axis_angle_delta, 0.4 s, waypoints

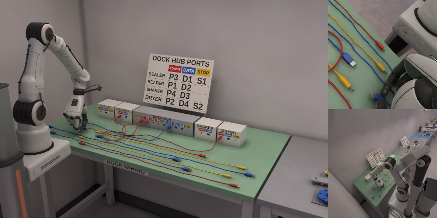R 438 0 21, 25 2 -97, -96 -10 -25, 0, tips 25 52 155, 26 80 156, 10 63 90, -14 59 81, -31 59 73. Base. Camera -1118 -1146 831, 87 36 -35, 38 -92 -1

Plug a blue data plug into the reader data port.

position: 1.1 0.3 4.9; rotation: 0.14 -0.98 0.12 14.8; thumb: 0.4 2.5 -1.5; index: 0.5 -2.1 -1.3; middle: 0.0 0.1 -0.1; ring: 0.0 0.3 -0.1; little: 0.0 0.1 0.0
base: 0.0 0.0 0.0
